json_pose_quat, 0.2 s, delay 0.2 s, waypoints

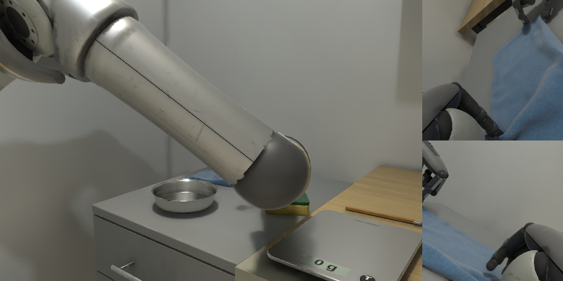R 729 -182 742, 33 42 -84, 88 18 44, 13, tips 13 21 105, 13 57 105, 5 36 63, -8 33 56, -18 33 50. L 786 12 752, 7 6 -100, -58 81 1, 0, tips 10 -32 105, 14 -42 105, 5 -38 53, -9 -35 47, -18 -35 43. Camera -64 -654 1046, 76 62 -20, 63 -77 0
{"right": {"position": [0.729, -0.182, 0.742], "rotation": [0.007, 0.578, 0.767, 0.279], "gripper": 0.013, "thumb": [0.013, 0.021, 0.105], "index": [0.013, 0.057, 0.105], "middle": [0.005, 0.036, 0.063], "ring": [-0.008, 0.033, 0.056], "little": [-0.018, 0.033, 0.050]}, "left": {"position": [0.786, 0.012, 0.752], "rotation": [0.041, -0.304, 0.952, 0.018], "gripper": 0.000, "thumb": [0.010, -0.032, 0.105], "index": [0.014, -0.042, 0.105], "middle": [0.005, -0.038, 0.053], "ring": [-0.009, -0.035, 0.047], "little": [-0.018, -0.035, 0.043]}}

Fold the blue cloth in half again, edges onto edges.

{"right": {"position": [0.724, -0.171, 0.758], "rotation": [-0.018, 0.588, 0.770, 0.246], "gripper": 0.027, "thumb": [0.013, 0.012, 0.105], "index": [0.012, 0.067, 0.105], "middle": [0.005, 0.036, 0.061], "ring": [-0.009, 0.034, 0.055], "little": [-0.017, 0.033, 0.050]}, "left": {"position": [0.785, 0.011, 0.751], "rotation": [0.041, -0.303, 0.952, 0.017], "thumb": [0.013, -0.048, 0.100], "index": [0.016, -0.029, 0.099], "middle": [0.006, -0.037, 0.053]}}
